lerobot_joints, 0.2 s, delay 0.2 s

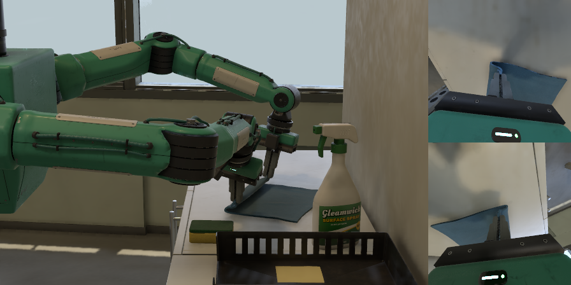R joints 84 1 -94 79 91 -59 10, 560 216 46, -1 44 -90, -92 35 18, 3. L joints 102 48 -120 73 108 -83 -91, 647 435 44, -20 0 -98, 92 -35 -18, 4. Torso joints 502. Camera 555 -1434 574, -3 97 -23, 100 3 -1
{"right_j1.pos": 84.3, "right_j2.pos": 0.7, "right_j3.pos": -94.1, "right_j4.pos": 79.3, "right_j5.pos": 91.3, "right_j6.pos": -59.4, "right_j7.pos": 10.0, "right_grip.pos": 3, "left_j1.pos": 102.0, "left_j2.pos": 48.5, "left_j3.pos": -120.4, "left_j4.pos": 73.0, "left_j5.pos": 108.4, "left_j6.pos": -82.6, "left_j7.pos": -91.4, "left_grip.pos": 3, "t1.pos": 502.4}

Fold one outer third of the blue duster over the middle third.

{"right_j1.pos": 82.7, "right_j2.pos": 0.8, "right_j3.pos": -93.6, "right_j4.pos": 77.5, "right_j5.pos": 92.4, "right_j6.pos": -59.3, "right_j7.pos": 7.7, "right_grip.pos": 0, "left_j1.pos": 100.4, "left_j2.pos": 46.6, "left_j3.pos": -120.3, "left_j4.pos": 70.3, "left_j5.pos": 108.8, "left_j6.pos": -83.2, "left_j7.pos": -92.1, "left_grip.pos": 0, "t1.pos": 502.4}
